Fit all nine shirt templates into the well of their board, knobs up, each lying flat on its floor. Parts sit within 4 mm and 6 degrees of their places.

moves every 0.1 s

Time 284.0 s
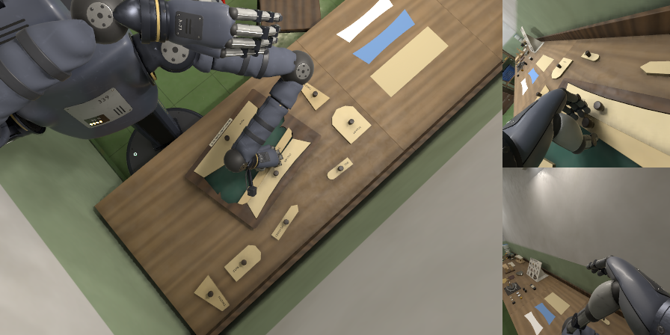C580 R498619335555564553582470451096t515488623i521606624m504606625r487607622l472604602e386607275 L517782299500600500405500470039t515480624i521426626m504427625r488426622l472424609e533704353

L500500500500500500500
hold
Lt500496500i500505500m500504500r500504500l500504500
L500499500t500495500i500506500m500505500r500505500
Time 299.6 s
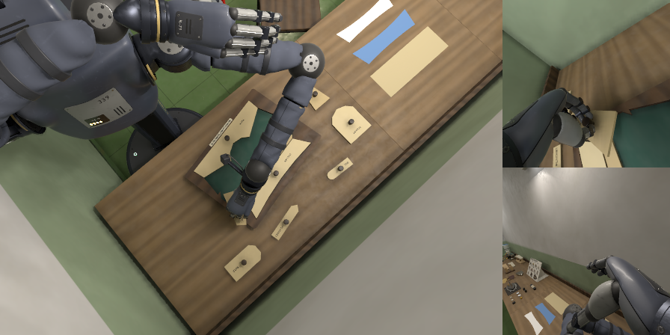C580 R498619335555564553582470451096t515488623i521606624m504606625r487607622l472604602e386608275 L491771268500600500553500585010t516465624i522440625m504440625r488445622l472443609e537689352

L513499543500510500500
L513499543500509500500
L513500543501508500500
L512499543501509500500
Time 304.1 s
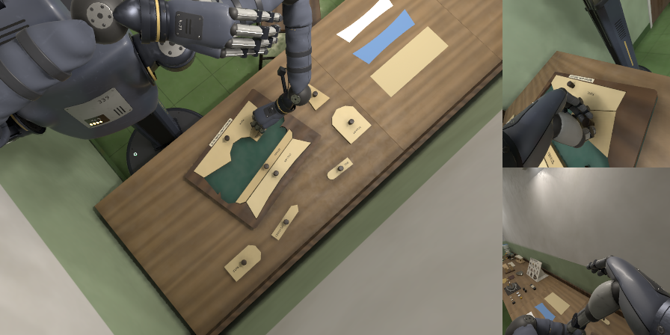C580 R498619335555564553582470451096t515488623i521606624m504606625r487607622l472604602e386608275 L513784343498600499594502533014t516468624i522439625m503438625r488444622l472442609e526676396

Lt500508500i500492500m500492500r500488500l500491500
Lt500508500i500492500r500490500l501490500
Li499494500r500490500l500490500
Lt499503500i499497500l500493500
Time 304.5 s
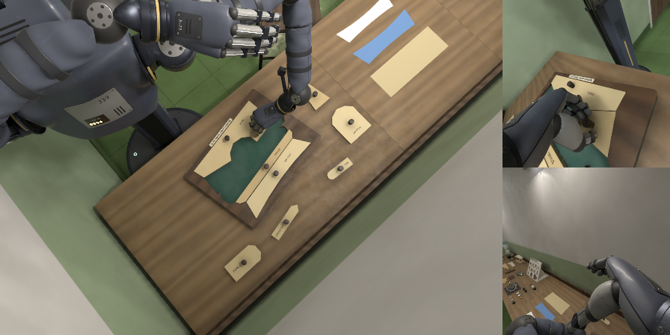C580 R498619335555564553582470451096t515488623i521606624m504606625r487607622l472604602e386608275 L513784343498600499594502533029t516475624i522431625m503431625r488432622l473431609e526676396

Lm501499500
hold
hold
hold
L500495500
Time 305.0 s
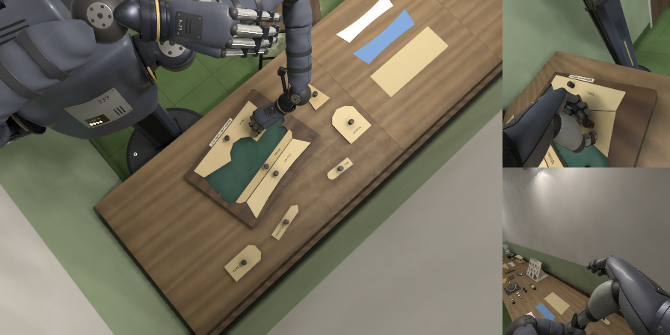C580 R498619335555564553582470451096t515488623i521606624m504606625r487607622l472604602e386608275 L513784343498600499594502533031t515477624i521430625m504430625r488429622l473427609e526676396

L500489499
L500478499
L501472500500499500500
L502480502500493500500
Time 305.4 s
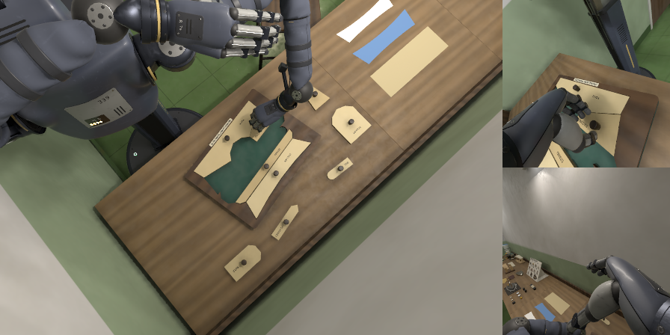C580 R498619335555564553582470451096t515488623i521606624m504606625r487607622l472604602e386608275 L513776342498600499594502533031t515477624i521430625m504430625r488429622l473427609e522673401

L503492503500486500500i500499500m500499500r500499500l500499500e488496515
L507498505501483500500
L510499507501482500500
L514500509500482500500
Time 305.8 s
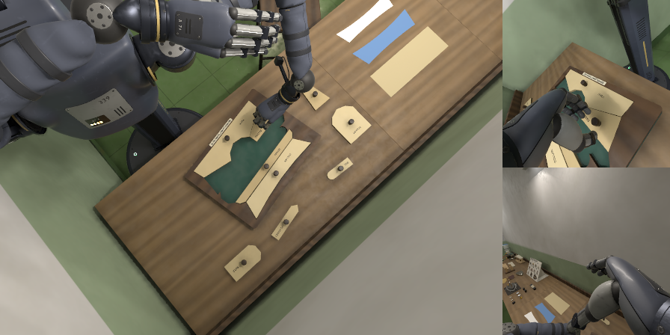C580 R498619335555564553582470451096t515488623i521606624m504606625r487607622l472604602e386608275 L516773345498600500584502554032t515477624i521429625m504429625r488429622l473427609e518671407

L517500510500482499500t500501500
L520499511500482499500
L520499512500483500500
L522499513500483500500
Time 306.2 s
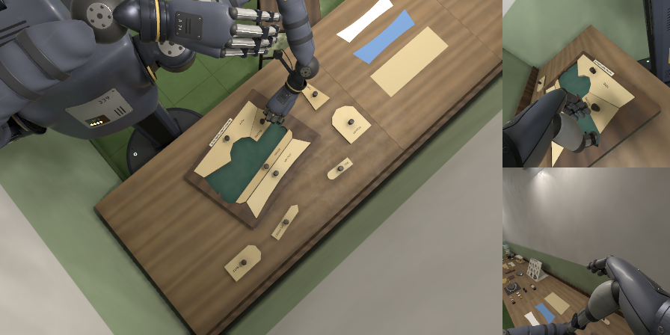C580 R498619335555564553582470451096t515488623i521606624m504606625r487607622l472604602e386608275 L524773349499600499567501574033t515477624i521429625m504429625r488428622l473427609e513670411

L522499514501482500500i500499500l500499500
L522500514501482500500
L522501514500483499500
L522500513500483499500
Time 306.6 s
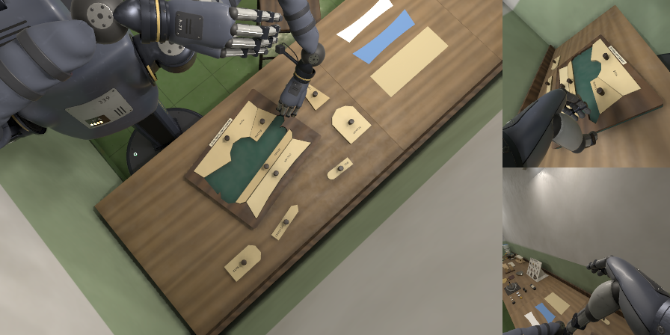C580 R498619335555564553582470451096t515488623i521606624m504606625r487607622l472604602e386608275 L534773355499600500545501589034t515477624i521428625m504429625r488428622l472426609e510670415

L520500512501482500500t500501500m500499500r500499500
L519499510501482500500
L519499510500483499500
L520499510500483499500e491506508
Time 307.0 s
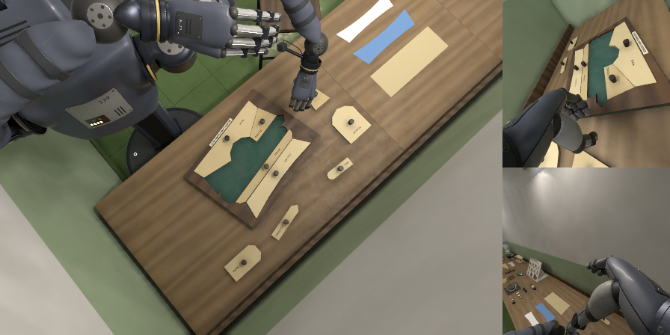C580 R498619335555564553582470451096t515488623i521606624m504606625r487607622l472604602e386608275 L543773360500600500520500598035t515478624i521428625m504428625r488428622l472426609e507670417

L521499511500482500500i500499500r500499500l500499500e490510509
L522499511500482500500e491510508
L522500511500483500500
L521501510500483499500e495506504
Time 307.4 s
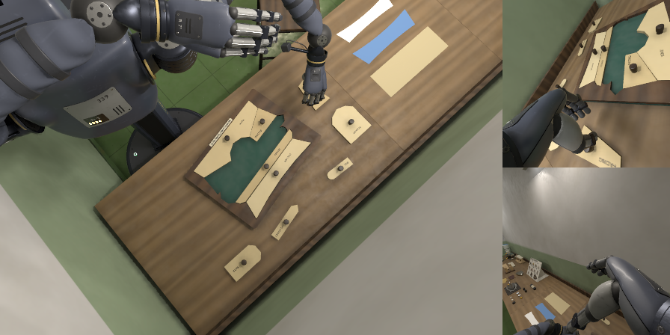C580 R498619335555564553582470451096t515488623i521606624m504606625r487607622l472604602e386606275 L552773364499600500494500600035t515478624i521427625m504428625r488427622l472425609e503674420

L519501510500482499500t500501500m500499500e494506504
L518500509500482500500e494506504
L516499508500483500500l500499500
L513500506501483499500e497499502
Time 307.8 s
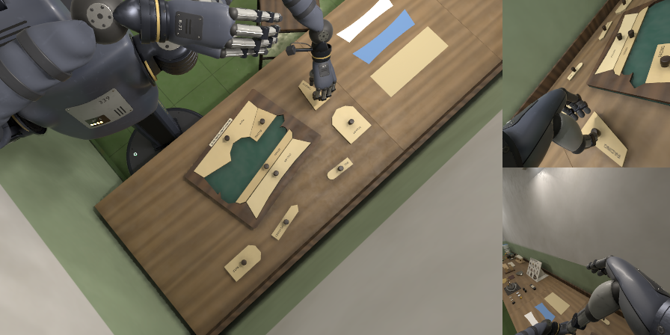C580 R498619335555564553582470451096t515488623i521606624m504606625r487607622l472604602e386609275 L560773368499600500468500595037t515479624i521427625m504427625r488427622l472425609e501676421

L509504505501483499500
L504514502500487500500
L500524501500492500500
L500524500500496500500
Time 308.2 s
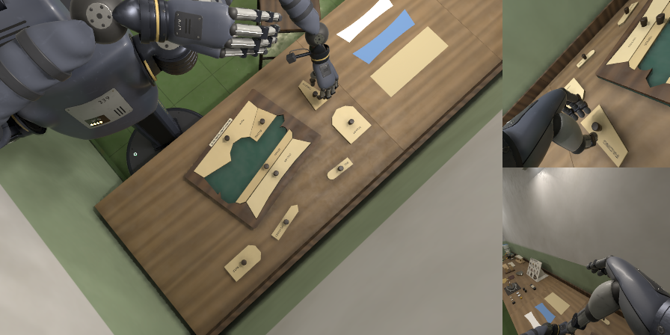C580 R498619335555564553582470451096t515488623i521606624m504606625r487607622l472604602e386608275 L562779370500600500450500587037t515479624i521427625m504427625r488427622l472424609e502678421

L500519500
L500514500e498515500
L500510500
L500507501
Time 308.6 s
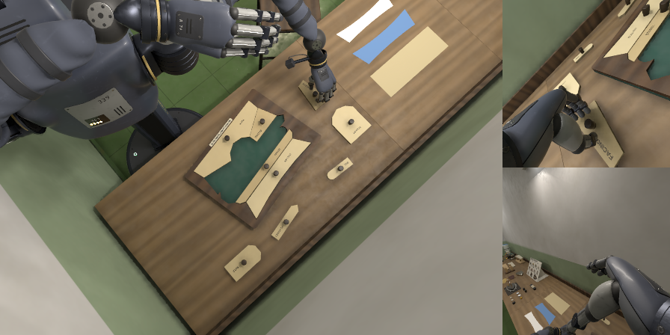C580 R498619335555564553582470451096t515488623i521606624m504606625r487607622l472604602e386607275 L563786370499600500449500586037t515479624i521427625m504427625r488427622l472424609e502684420

L500505500
hold
hold
hold
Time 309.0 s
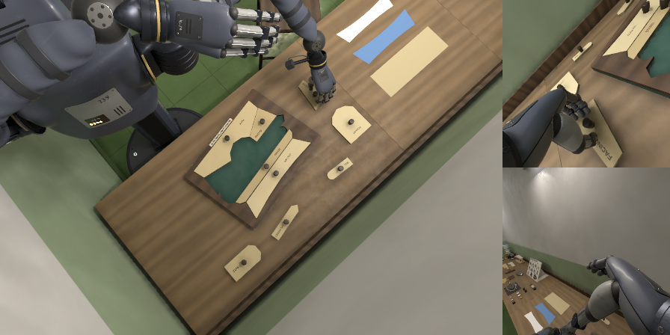C580 R498619335555564553582470451096t515488623i521606624m504606625r487607622l472604602e386608275 L563787370499600500449500586037t515479624i521427625m504427625r488427622l472424609e502685420

hold
Lt500496500i500505500m500504500r500505500l500506500
hold
Lt500496500i500505500m500504500r500505500
Lt500497500i500505500m500504500r500505500l500505500
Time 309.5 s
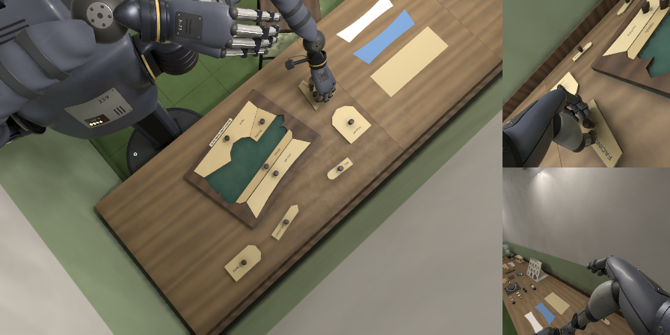C580 R498619335555564553582470451096t515488623i521606624m504606625r487607622l472604602e386608275 L563787370499600500450500586028t515475624i521432625m504431625r488432622l472430609e502685420

Lt500497500i500505500m500504500r500505500l500505500
Lt500497500i500505500m500504500r500505500l500505500
Lt500497500i500505500m500504500r500505500l500505500
Lt500496500i500505500m500504500r500505500l500505500
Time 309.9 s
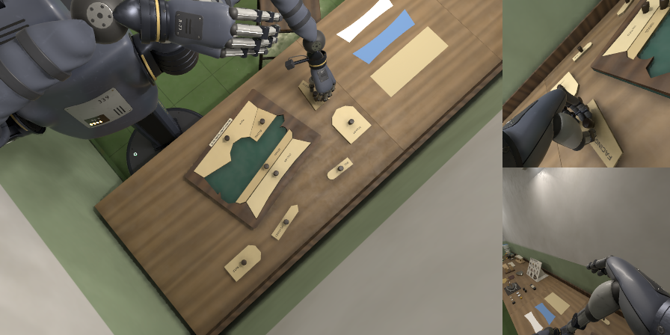C580 R498619335555564553582470451096t515488623i521606624m504606625r487607622l472604602e386608275 L563787370499600500450500586019t515472624i521439626m504436625r488438622l472436609e502685420

Lt500496500i500505500m500504500r500505500l500505500
Lt500496500i500506500m500504500r500506500l500505500
Lt500501500i500501499m500504500r500506500l500505500
Li500500499m500504500r500506500l500505500
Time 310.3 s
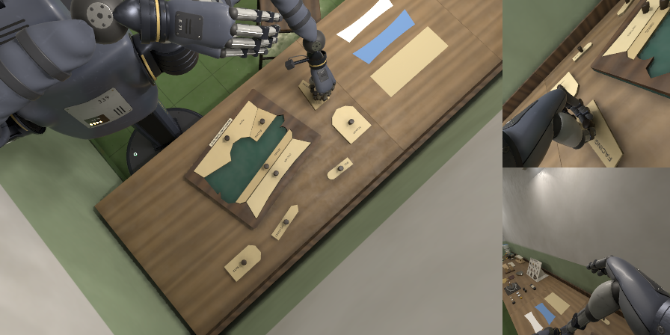C580 R498619335555564553582470451096t515488623i521606624m504606625r487607622l472604602e386608275 L563787370499600500450500586014t515471624i521442626m504441625r488445622l472443609e502685420

Lm500505500r500505500l501505500
Lt501494499i500504500m500500499r500501500l501502500
Lt501486497i499508499m500500499
Lt501484496i499508498m500500499
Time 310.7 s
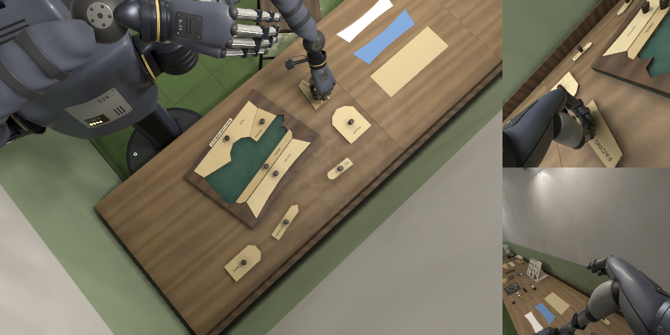C580 R498619335555564553582470451096t515488623i521606624m504606625r487607622l472604602e386608275 L563787370499600500450500586012t515469624i521443626m504441625r488447622l473446609e502685420

Lt501487496m500503499
L499494500t501487496i500509496m500505498r500501500l500501500
L499485500
L500475499t501488497i499510497
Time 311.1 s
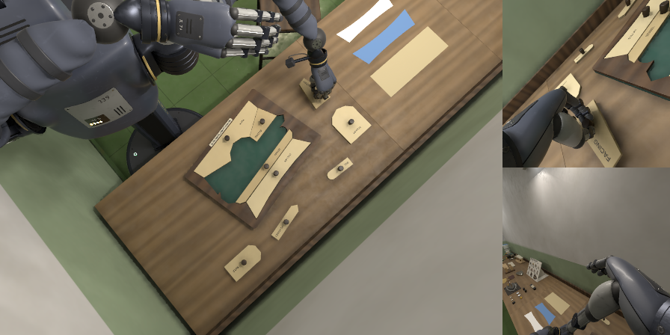C580 R499619335555564553582470451096t515488623i521606624m504606625r487607622l472604602e386608275 L563783370500600500450500586010t514467624i522443625m504441625r488448622l473446609e502683421

L499469498500502500500
L497473496500506500500
L494484494500511500500e498494501
L490493489500515500500t502487496i500508497
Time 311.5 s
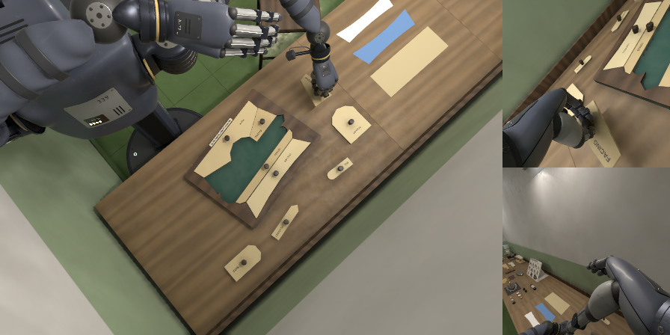C580 R498619335555564553582470451096t515488623i521606624m504606625r487607622l472604602e386607275 L561773368500600500460499592010t514468624i521444626m504441625r488448622l473446609e500676422

L486497483500516500500
L481497478500516500500
L477497474499516500500
L473498471500515500500
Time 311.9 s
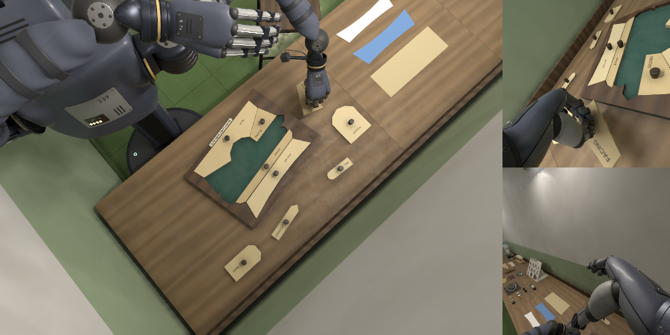C580 R498619335555564553582470451096t515488623i521606624m504606625r487607622l472604602e386607275 L552772358500600500483500599010t514468624i522444626m504441625r488448622l473446609e501677421

L470499469500515500500
L469498468500515501500
L470498468500514501500
L471498468500514500500
